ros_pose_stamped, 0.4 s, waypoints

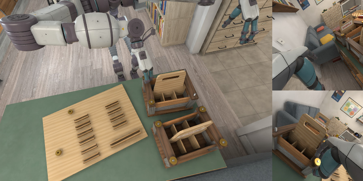R 668 6 916, 2 -2 -100, 100 -7 2, 41, tips 21 27 153, 33 88 155, 9 88 154. L 679 499 1046, 0 0 -100, -100 -1 0, 119, tips 21 14 152, 30 -130 154, 6 -130 154. Camera 1088 -155 1523, -49 11 -86, 34 94 -7
right_pose: {position: {x: 0.6679, y: 0.0064, z: 0.9157}, orientation: {x: 0.731, y: 0.682, z: 0.000, w: 0.013}}
right_gripper: {position: 0.0407}
right_thumb: {thumb_x: 0.0212, thumb_y: 0.0271, thumb_z: 0.1535}
right_index: {index_x: 0.0335, index_y: 0.0880, index_z: 0.1545}
right_middle: {middle_x: 0.0090, middle_y: 0.0883, middle_z: 0.1542}
left_pose: {position: {x: 0.6792, y: 0.4988, z: 1.0460}, orientation: {x: -0.709, y: 0.705, z: 0.000, w: 0.003}}
left_gripper: {position: 0.1190}
left_thumb: {thumb_x: 0.0214, thumb_y: 0.0135, thumb_z: 0.1519}
left_index: {index_x: 0.0299, index_y: -0.1296, index_z: 0.1536}
left_middle: {middle_x: 0.0058, middle_y: -0.1301, middle_z: 0.1545}

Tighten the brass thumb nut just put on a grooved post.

right_pose: {position: {x: 0.6721, y: 0.0038, z: 0.9174}, orientation: {x: 0.442, y: 0.897, z: 0.019, w: 0.012}}
right_gripper: {position: 0.0406}
right_thumb: {thumb_x: 0.0213, thumb_y: 0.0272, thumb_z: 0.1535}
right_index: {index_x: 0.0333, index_y: 0.0888, index_z: 0.1550}
right_middle: {middle_x: 0.0090, middle_y: 0.0881, middle_z: 0.1542}
left_pose: {position: {x: 0.6791, y: 0.4987, z: 1.0458}, orientation: {x: -0.709, y: 0.705, z: 0.001, w: 0.003}}
